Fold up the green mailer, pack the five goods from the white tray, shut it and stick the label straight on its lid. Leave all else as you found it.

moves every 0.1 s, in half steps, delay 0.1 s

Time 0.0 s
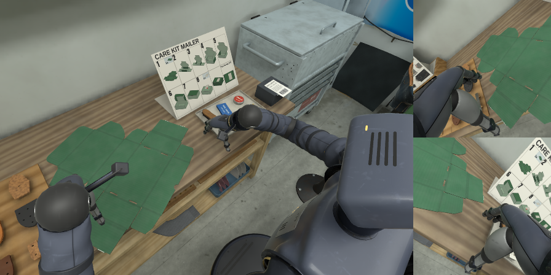C551 R517667382500600500430500572096t515488623i521606624m504606625r487607622l472604602e590665398 L433635304500600500570500428096t515512623i521394624m504394625r487393622l472396602e452645232

hold
R500494500 L500494500
R500482500e500482500 L500482500e500482500
R500468500e502466500 L500468500e500466498
R502456500e500456500 L502454498e500456502
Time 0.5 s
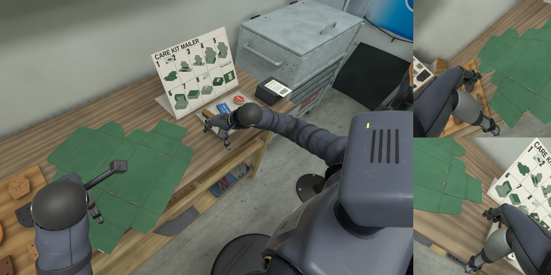C551 R516664382500600500430500572096t515488623i521606624m504606625r487607622l472604602e590663398 L433632304500600500570500428096t515512623i521394624m504394625r487393622l472396602e452643232

R502450498e496454501 L502450498e499454506
R500452500e496456501 L500452502e499456504
R500456500e498460500 L500458502e500458502
R500460500e500460500 L500460500e500460498
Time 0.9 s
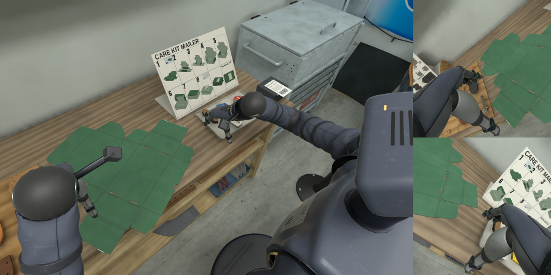C551 R517653382500600500430500572096t515488623i521606624m504606625r487607622l472604602e590653398 L433621304500600500570500428096t515512623i521394624m504394625r487393622l472396602e452633233

R500460500e500460500 L500460498e500460498
R500462500e502462500 L500462498e500462498
R500472500e506466499 L500472500e503466495
Re509482498 Le504482493
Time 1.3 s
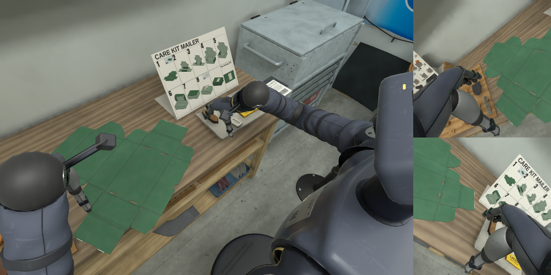C551 R517645382500600500430500572096t515488623i521606624m504606625r487607622l472604602e589645398 L433613304500600500570500428096t515512623i521394624m504394625r487393622l472396602e452624233

L502498500
hold
hold
hold
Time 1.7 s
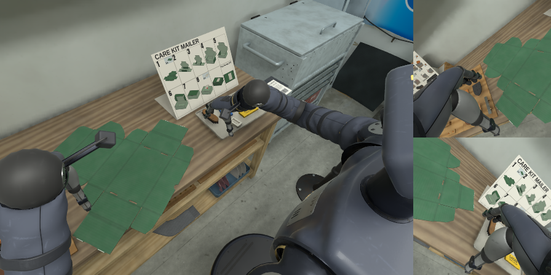C551 R517644382500600500430500572096t515488623i521606624m504606625r487607622l472604602e591642398 L433612304500600500570500428096t515512623i521394624m504394625r487393622l472396602e452622232

R506494518498500498500e514484513 L507508514e498494502
R512492539496500497500e533466527 L514520532498500498500e497488504
R517490563493500494500e553446538 L524534550496500497500e494482507
R521486582491502492500e565428540 L532544562495500495500e490482518
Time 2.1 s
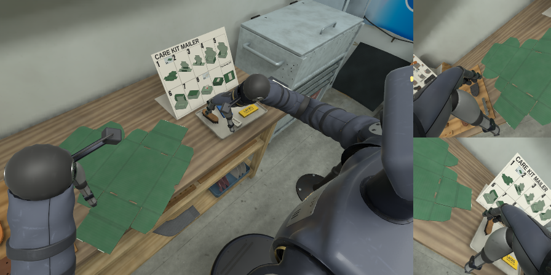C551 R518643388502600498430503572096t515488623i521606624m504606625r487607622l472604602e594639401 L435615309501600499570498428096t515512623i521394624m504394625r487393622l472396602e452621232

R524482591491502492500e564426536 L535550569495500495500e494498540
R523484587491500494500e551448521 L536550571495500495500e494516556
R518488569493500494500 L536552571495500495500
R512492548495500495500 L536552571495500495500
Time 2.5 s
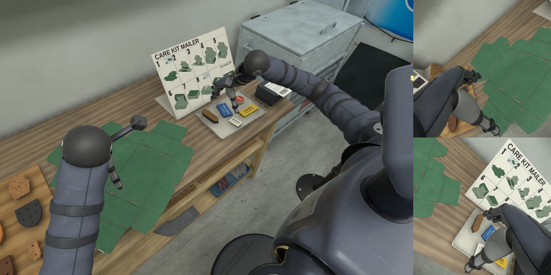C551 R523640406508599492431512572096t515488623i521606624m504606625r487607622l472604602e607625408 L443626324505600494569493428096t515512623i521394624m504394625r487393622l472396602e451620240

R505494524 L535550569495500495500
L533546566497500495500
L526536552496500497500
L519526535
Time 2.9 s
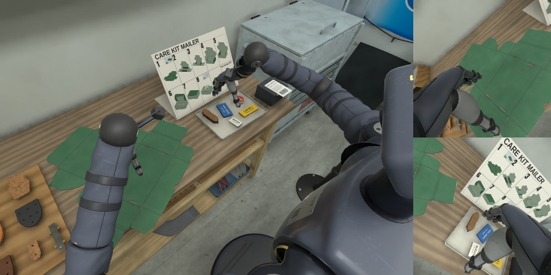C551 R524639411510599490431514571096t515488623i521606624m504606625r487607622l472604602e608623409 L450637339509599491569487429096t515512623i521394624m504394625r487393622l472396602e451626255

L510512519
L503504505500500498500
hold
R500500500
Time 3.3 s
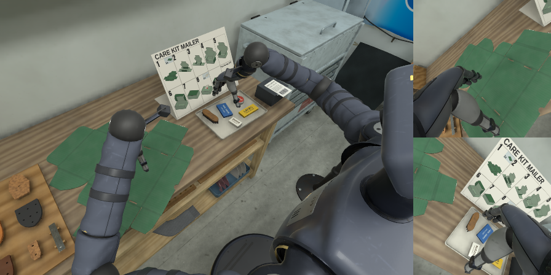C551 R524639411510599490431514571096t515488623i521606624m504606625r487607622l472604602e608623409 L452639342510599490569486429096t515512623i521394624m504394625r487393622l472396602e452627260

B500500501
B496500507
B489500518
B482499532
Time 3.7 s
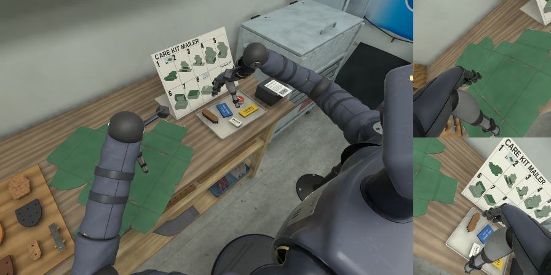C551 R523640410510599490430514570096t515488623i521606624m504606625r487607622l472604602e608624408 L452640340510599490570486430096t515512623i521394624m504394625r487393622l472396602e453627258

R502494492 L502496492 B475499545
B468498555
R501498496 L501498494 B464498562
B460498568
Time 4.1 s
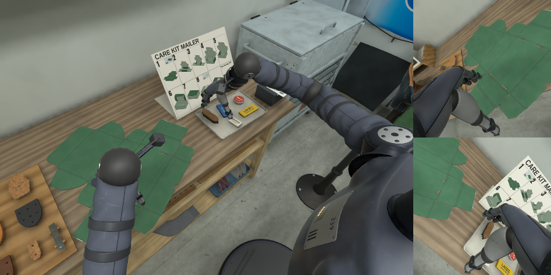C551 R513639391511599492421514559096t515488623i521606624m504606625r487607622l472604602e599623403 L453640311511599492579486441096t515512623i521394624m504394625r487393622l472396602e464627235

B458497572
R500498498 B457497576
B457497574
B459497569
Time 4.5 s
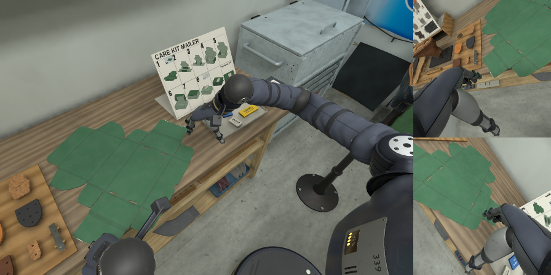C551 R504639360513599495410514540096t515488623i521606624m504606625r487607622l472604602e584624392 L463639269513599494591486460096t515512623i521394624m504394625r487393622l472396602e490627198

B463498564
R501502504 B468498555
R499502506 B473498546
L497502504 B479499535
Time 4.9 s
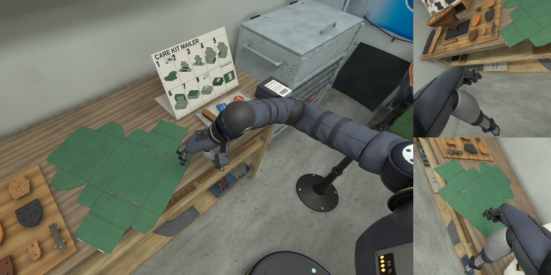C551 R502639334513599497404514523096t515488623i521606624m504606625r487607622l472604602e574624379 L479639237514599497597486478096t515512623i521394624m504394625r487393622l472396602e520627170

B487499521
R499502504 L499500506 B495499510
R499504506 L496502507 B504500504
B514500504
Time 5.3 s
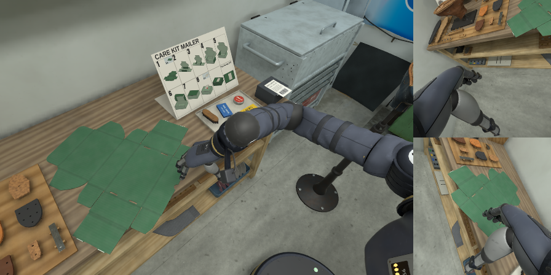C551 R502639326513599498402514517096t515488623i521606624m504606625r487607622l472604602e571623374 L485639228514599498598486483096t515512623i521394624m504394625r487393622l472396602e533627162

R496502501 B525500507
B535500511
B543500514
B551501516
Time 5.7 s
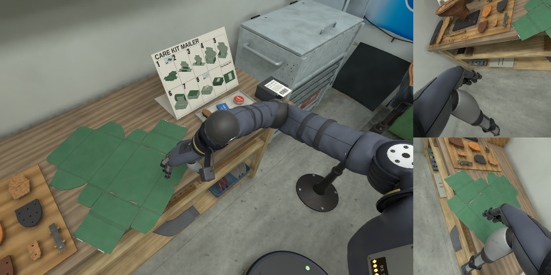C551 R489639326513599498402514516096t515488623i521606624m504606625r487607622l472604602e560624375 L473639228514599498598486485096t515512623i521394624m504394625r487393622l472396602e524627162

B558501517
B562501516
B565501515
B567501517
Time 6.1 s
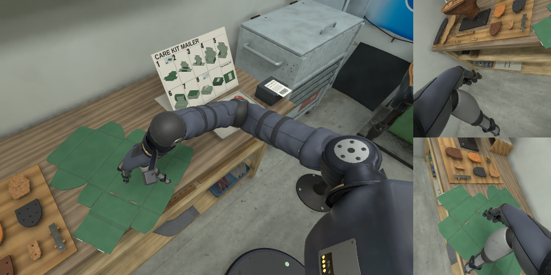C551 R460639323514599499402514511096t515488623i521606624m504606625r487607622l472604602e530624376 L449639224514599499598486490096t515512623i521394624m504394625r487393622l472396602e504627161

B567501516
B564501516
B560501515
B554501513
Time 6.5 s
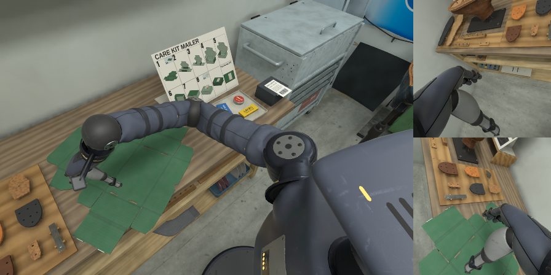C551 R428639319514599499401514506096t515488623i521606624m504606625r487607622l472604602e495624375 L422640219514599499599486495096t515512623i521394624m504394625r487393622l472396602e480627159

B547500511
B539500509
B530500508
B520500506
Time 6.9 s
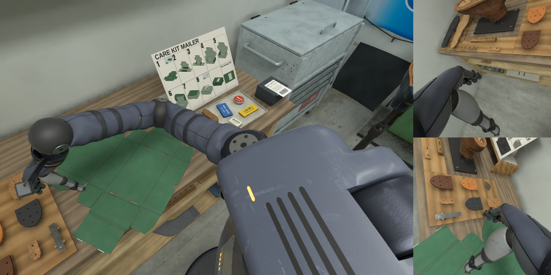C551 R406640315514599500401514503096t515488623i521606624m504606625r487607622l472604602e470624373 L403640216514599500599486498096t515512623i521394624m504394625r487393622l472396602e463627157

hold
B501500495
B497500484
B495500472
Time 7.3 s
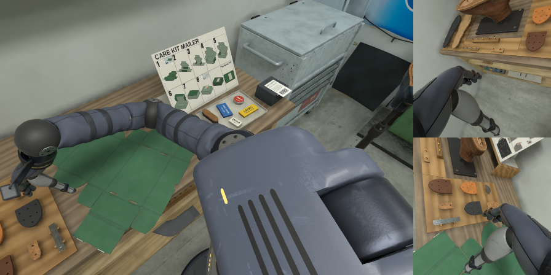C551 R404639315514599500401514503096t515488623i521606624m504606625r487607622l472604602e464624372 L400639215514599500599486498096t515512623i521394624m504394625r487393622l472396602e459627157

R499502504 L499500504 B493500461
R501500504 L499500504 B492500451
B490501443
R504498503500502502500 L502498502500502502500 B488501436
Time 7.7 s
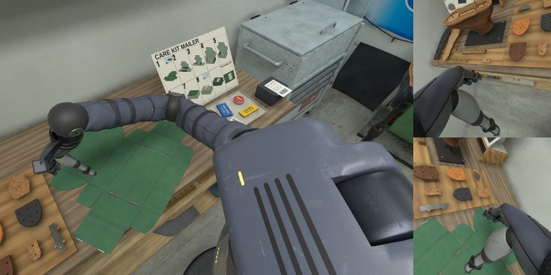C551 R414639332514599498402514515096t515488623i521606624m504606625r487607622l472604602e479624380 L399640233514599498598486486096t515512623i521394624m504394625r487393622l472396602e451627166

B487501430
B487501426
B486501423
B486501422
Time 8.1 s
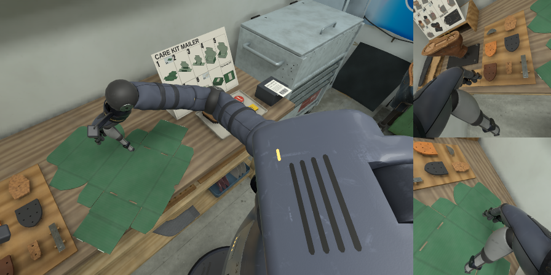C551 R438639356512599495408513536096t515488623i521606624m504606625r487607622l472604602e511624389 L402639264512599495592487464096t515512623i521394624m504394625r487393622l472396602e438627186

L502498500 B486501422
B486501425
B487501430
B489501437
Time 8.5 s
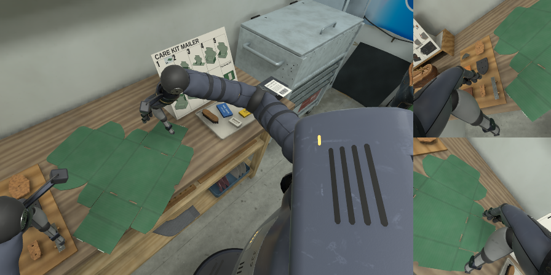C551 R469639376511599492419513557096t515488623i521606624m504606625r487607622l472604602e548624391 L412639295511599492582487444096t515512623i521394624m504394625r487393622l472396602e429627211

L498500498 B490501444
B491501453
L498500498 B493500464
R498500498 L499500496 B496500475
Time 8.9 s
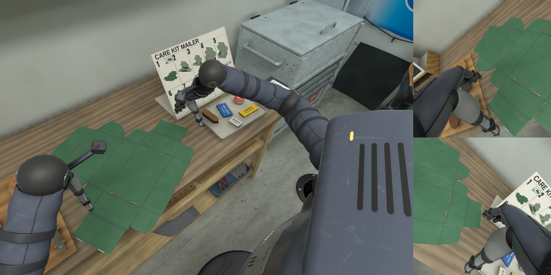C551 R493639386509599491429513569096t515488623i521606624m504606625r487607622l472604602e575624388 L423639314510599490571487431096t515512623i521394624m504394625r487393622l472396602e427627230

B498500486
R494500499 L496502497
hold
hold
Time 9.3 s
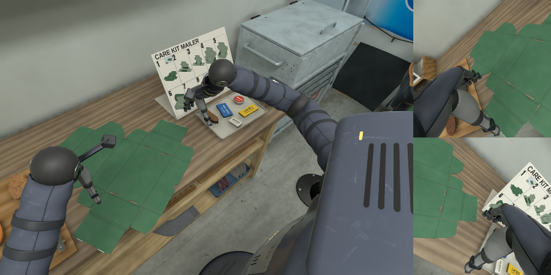C551 R498639387509599490431513572096t515488623i521606624m504606625r487607622l472604602e582624386 L426639318509599490569487429096t515512623i521394624m504394625r487393622l472396602e426627236

hold
hold
hold
hold
R484512509500496500500 L496510497500496500500
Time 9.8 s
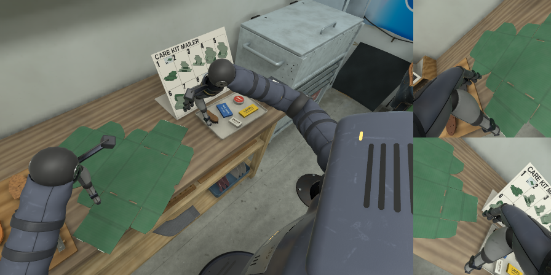C551 R498639387509599490431513572096t515488623i521606624m504606625r487607622l472604602e582624386 L426639318509599490569487429096t515512623i521394624m504394625r487393622l472396602e426627235

R465528519500490500500 L495524497500492500500
R445544527500484500500 L488540498500486500500
R429556536500480500500 L482552496500482500500
R422562539500478500500 L481562494500478500500
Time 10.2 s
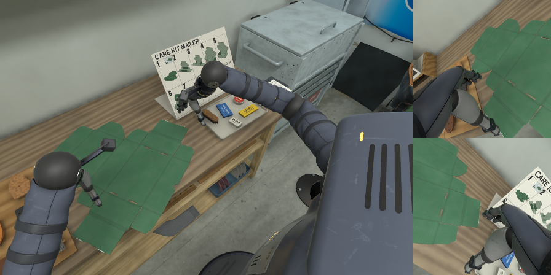C551 R490645391510599491427513566096t515488623i521606624m504606625r487607622l472604602e577626385 L425644317510599491573487433096t515512623i521394624m504394625r487393622l472396602e427630234

R422562539500478500500 L479568493500476500500
R422562539502478500500 L479568493500476500500
R422562539502478502500 L481566492500476500500
R422564539502478502500 L483562492500478500500
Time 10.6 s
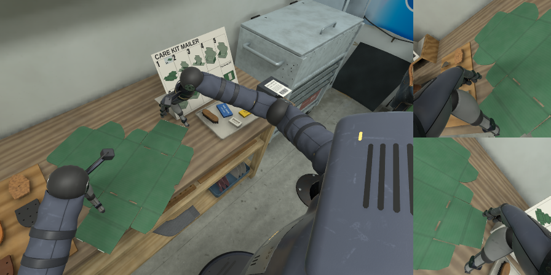C551 R473658399512599492417515553096t515488623i521606624m504606625r487607622l472604602e565629382 L420659316512599492584486447096t515512623i521394624m504394625r487393622l472396602e429636231

R425560537502480502500 L483558492500480500500
R438548530502484502500 L487544495500484500500
R455534521502488500500 L493530496500488500500
R477516512
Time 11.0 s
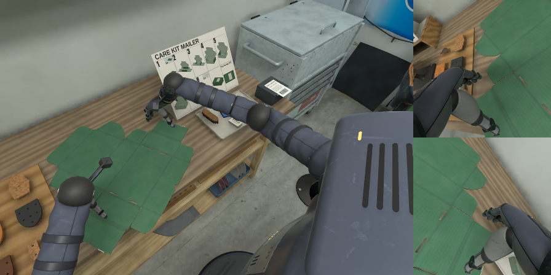C551 R458671407513599494410515540096t515488623i521606624m504606625r487607622l472604602e548629375 L416671315513599494591486460096t515512623i521394624m504394625r487393622l472396602e432641229

R493502505502498502500
L502498500
R502500500
R502504500 L500502500
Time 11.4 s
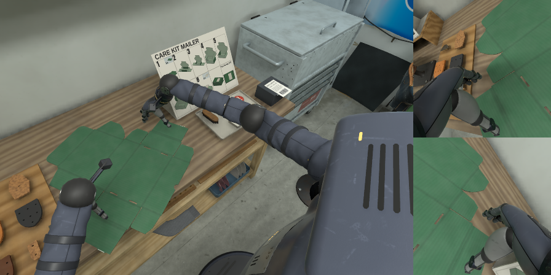C551 R455673409513599495408514537096t515488623i521606624m504606625r487607622l472604602e544628373 L416673314513599495592486462096t515512623i521394624m504394625r487393622l472396602e432642229

R502520498 L500514500
R505538497 L502526498
R504548499 L504534499
R506546499 L504536501e504508493
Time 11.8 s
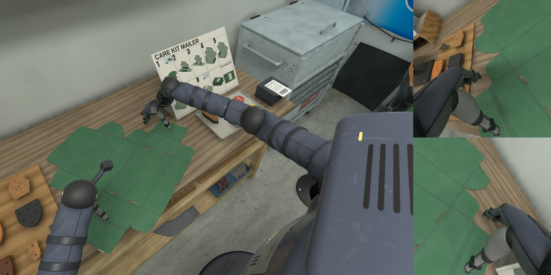C551 R455677408513599495408514537096t515488623i521606624m504606625r487607622l472604602e545630373 L416676314513599494592486462096t515512623i521394624m504394625r487393622l472396602e433643228

R509534498 L504536501
R515524495500502500500 L502530498
R527510489500506500500e538512514 L507524497
R541506482500510500500 L509516496
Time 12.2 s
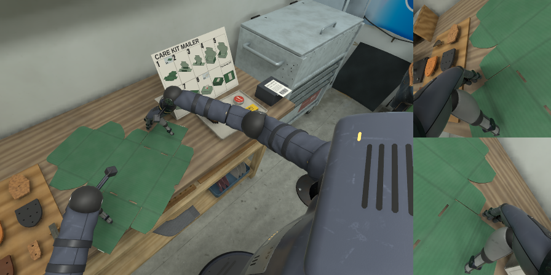C551 R457685408512599495408513538096t515488623i521606624m504608625r487607622l472604602e547634372 L417683314513599494592486462096t515512623i521394624m504394625r487393622l472396602e434645227

R554506479498516498500m500497501 L513508497500502500500
R558506476498520498500 L512506501500506500500
R561504474498520498500m500496501 L507504506500512498500
R561504474498520498500 L504504511500516498500m501503501
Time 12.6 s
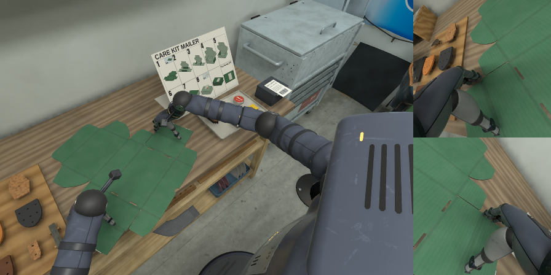C551 R467685404511599494413512548096t515488623i521606624m504609625r487607622l472604602e561638376 L419685314512599495591487461096t515512623i521394624m503391625r487393622l472396602e434646226

R560504476496520497500m500496501 L501504515498522498500m501503501
R560504476496520497500 L503504517498526498500m502502501
R559506474498520498500 L503504517498526498500m502502501
R557506473498518498500m499497501 L505504517498528498500
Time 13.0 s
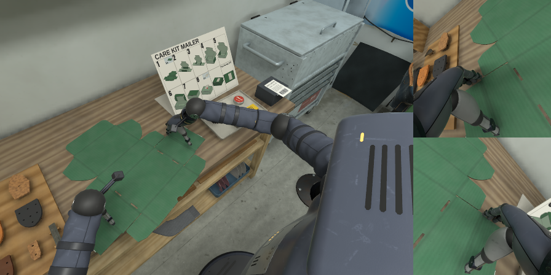C551 R480685398510599492421512560096t515488623i521606624m504607625r487607622l472604602e574642378 L419685317511599493584487447096t515512623i521394624m503394625r487393622l472396602e434645226

R548506475496516497500 L506504518500528498500
R539506480497514495500 L508504518500524498500m502500500
R534506483497512495500 L507504516498518498500m501499500
R527506487496510497500 L503504513498514498500
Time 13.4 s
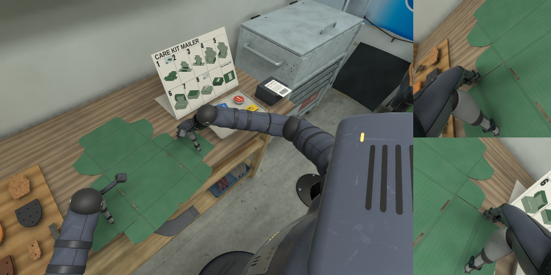C551 R490685393509599491429512569096t515488623i521606624m504607625r487607622l472604602e584643378 L420685320509599491573487433096t515512623i521394624m504396626r487393622l472396602e433644227

R511500498e507492504 L494498509m501498500
R496490507498500498500t500501500m500498500r500499500l500499501 L486490507t500499500m500499500r500501500l500501500
R488474508500498500500t500506502i500497501m500498500 L486478509502504500500i500501500
R485458503502496502500t500515504i500491503m500495500r500496500l500498501 L492464511504506501500t500497501i500503501m499503500r500504500l500502501
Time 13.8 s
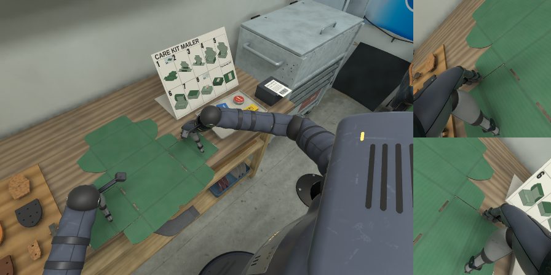C551 R492684392509599490431513572096t515488623i521606624m504605626r487606622l472604602e586642378 L419684322509599490568486428096t515512623i521394624m505394625r487393622l472396602e433643229

R484442501505492503500t500522504i500487503m500493500r500497500 L497444514505508503500t500494502i500503501m499502500r500503500
R484434501505490505500t500498499i500499500m500498499r500497500 L501432516505510505500t500497501i500503501m500503500r500503500
R485444501503492505500t500495499i500503499m500502500l500499501 L501440516505508505500t500495501i500503501m500499500l500501501
R489462502504494503500t500488498i500506499m500502500 L501458513504506503500t500492501i500505501m500501500
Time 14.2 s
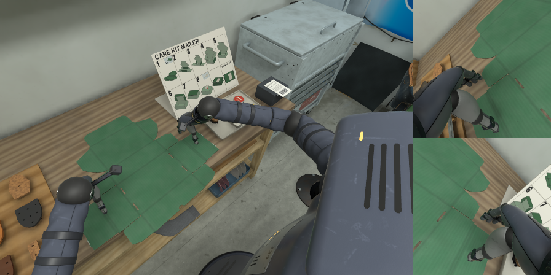C551 R489673392507600494427509568078t515504627i521595627m504599625r488603622l472602603e583639380 L418673325506600493564491424095t515507625i521398625m504397625r488397622l472398603e431640231

R494480499 L501478506t500499500i500501500
Lt500504499i500499499m500502500
hold
hold
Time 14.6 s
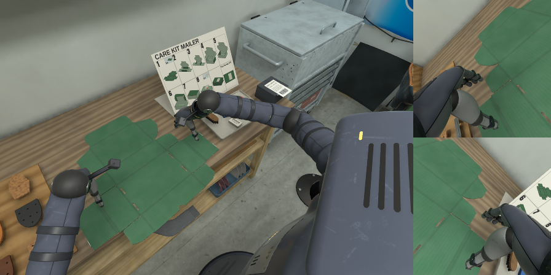C551 R487667392505600495426507566093t515493625i521601626m504601625r488602622l472601604e582637381 L418667327505600494562493422090t515504625i521400626m504398625r488398622l472399604e430638232

R502502502497500505500 L519504506502506500500t499500500i500501500m500502500r500502500l500501501e498498498
R503500505492500509500t500499500m500501500r500501500 L542512515504512503500t500496500i500504500m500504500r500504500l500503502
R505500507489502512500 L564518526505518503500t500498500i500501500m500499500r500504500l500503502
R505502507484502517500t500499500i500501500l500501499 L583524534505524503500t500491501i500505501m500502500r500506500l500505502
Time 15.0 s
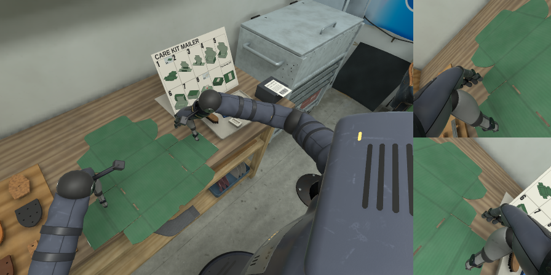C551 R487667393502600493425507566094t515492624i521601626m504601625r488602622l472601604e583637381 L422669328504600496559494419089t515505625i521402625m504400625r488400622l472400605e430638232

R507502508481502521500 L591528535505526503500t500498500i500504500m500503500r500503500l500503501
R508502510481502521500t500499500i500501500m500501500r500501500 L593528536505526503500t500496500i500505500m500505500r500505500
R508502510481502521500 L585528532505524503500i500503500m500505500l500502501
R506504509481502521500t500499500i500502500m500502500r500501500l500501500 L570530525506520501500t500497500i500502500m500505500r500503500
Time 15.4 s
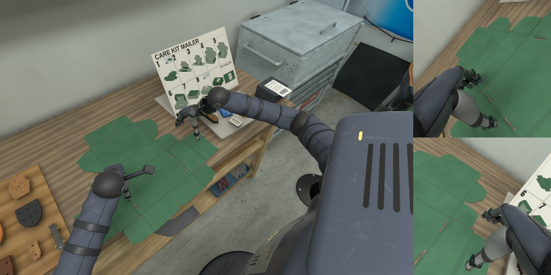C551 R488668394488597480425505567096t515491624i521602626m504602625r488603622l472602603e590639380 L441674336501600499543499410080t515500625i521407626m504403625r488406622l472405607e434644237

R507504508479502520500m500501500 L546538516504514501500t500499500i500501500m500501500
R507502508479502520500t500499500i500501500m500501500r500501500l500501500 L523546507t500489500i500506500m500502500
R507502508481502521500 L510546502500502500500t500499500i500501500m500502500
R508504510481502521500t500499500m500501500r500501500e528506492 L502542500t500493500i500504500m500504500
